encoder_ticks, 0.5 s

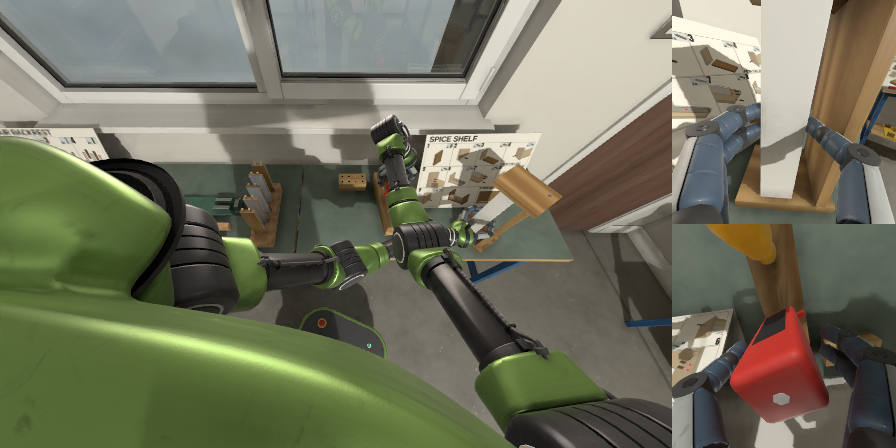R joints -30 48 52 -41 -102 -90, 675 37 162, 2 0 -100, -37 93 -1, 79, tips 0 -48 145, 12 48 147, -12 47 147. L joints -39 31 43 113 -37 -29, 659 -295 148, 85 -53 0, -53 -85 0, 41, tips 0 29 145, 12 -29 146, -12 -29 145. Torso joints 584. Base. Camera 95 25 831, 43 19 -88, 40 -92 0
1706,2595,2641,1578,887,1027,79,0,-48,145,12,48,147,-12,47,147,1609,2399,2533,3338,1631,1721,41,0,29,145,12,-29,146,-12,-29,145,584,0,0,2048

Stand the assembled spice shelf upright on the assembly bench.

1711,2617,2774,1539,784,919,80,0,-48,145,12,48,147,-12,48,147,1608,2397,2537,3338,1634,1723,26,0,-8,130,12,3,134,-12,4,131,584,0,0,2048
